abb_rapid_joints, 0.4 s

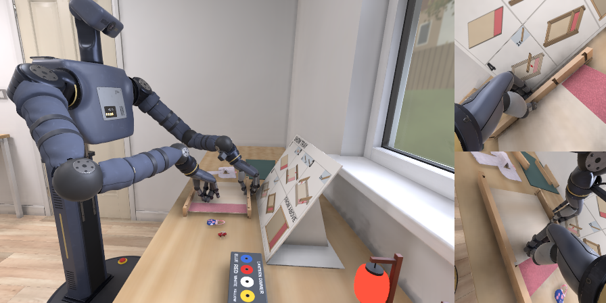R joints 50 26 -80 105 36 -57 29, 451 40 24, 1 1 -100, 61 79 1, 0, tips 13 47 122, 21 49 125, 3 49 125, -12 51 122, -28 87 110. L joints 39 26 -50 89 17 -69 48, 615 135 26, 5 -1 -100, -100 -1 -5, 6, tips 13 -34 124, 19 -56 125, 3 -54 125, -13 -52 122, -28 -52 109. Torso joints 677. Base. Camera 727 -731 408, -23 94 -24, 97 24 2
T_ROB_R: MoveAbsJ [50.1,25.7,-79.9,105.0,36.4,-56.8,28.8], vmax, fine, tool0;
T_ROB_R: g_MoveTo 0.0;
T_ROB_R: Set_thumb [12.6,47.4,121.8];
T_ROB_R: Set_index [20.6,49.2,124.9];
T_ROB_R: Set_middle [3.4,49.0,124.5];
T_ROB_R: Set_ring [-12.1,50.9,121.8];
T_ROB_R: Set_little [-27.6,86.9,109.9];
T_ROB_L: MoveAbsJ [38.6,25.9,-50.2,89.5,16.6,-69.1,48.0], vmax, fine, tool0;
T_ROB_L: g_MoveTo 5.7;
T_ROB_L: Set_thumb [13.4,-34.0,124.0];
T_ROB_L: Set_index [19.2,-55.7,124.9];
T_ROB_L: Set_middle [3.4,-53.6,125.0];
T_ROB_L: Set_ring [-12.6,-51.5,121.7];
T_ROB_L: Set_little [-27.5,-51.9,109.1];
Set_torso [677.4];
Set_base [0.0,0.0,0.0];

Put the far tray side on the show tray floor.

T_ROB_R: MoveAbsJ [49.7,25.5,-80.4,104.2,36.3,-56.7,28.6], vmax, fine, tool0;
T_ROB_R: g_MoveTo 0.5;
T_ROB_R: Set_thumb [19.6,74.2,105.5];
T_ROB_R: Set_index [19.1,31.0,116.4];
T_ROB_R: Set_middle [5.2,41.0,120.3];
T_ROB_R: Set_ring [-12.2,51.6,121.8];
T_ROB_R: Set_little [-27.6,88.2,109.8];
T_ROB_L: MoveAbsJ [38.3,25.9,-50.1,89.7,16.0,-69.3,48.7], vmax, fine, tool0;
T_ROB_L: g_MoveTo 0.0;
T_ROB_L: Set_thumb [13.5,-65.9,109.0];
T_ROB_L: Set_index [19.8,-34.0,114.3];
T_ROB_L: Set_middle [4.6,-43.4,119.8];
T_ROB_L: Set_ring [-11.3,-47.1,119.9];
Set_base [-0.1,0.0,0.0];
